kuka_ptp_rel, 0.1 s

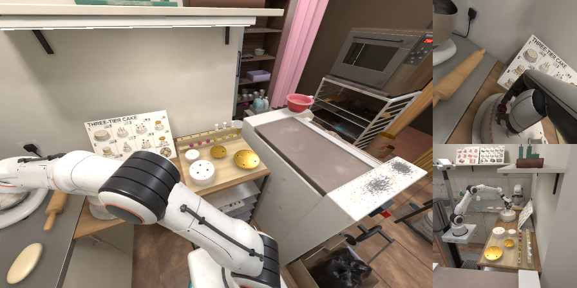R joints -56 35 73 -57 67 59, 557 541 1027, 1 -1 -100, 100 -6 1, 12, tips 22 43 176, 22 87 178, 9 64 89, -14 61 79, -31 60 72. Torso joints 525. Base. Camera 20 130 1599, 70 -26 -66, -35 -94 0

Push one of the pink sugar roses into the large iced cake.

PTP_REL {A1 -0.05, A2 0.05, A3 0.02, A4 -0.03, A5 -0.02, A6 0.10}
GRIP(0.0)
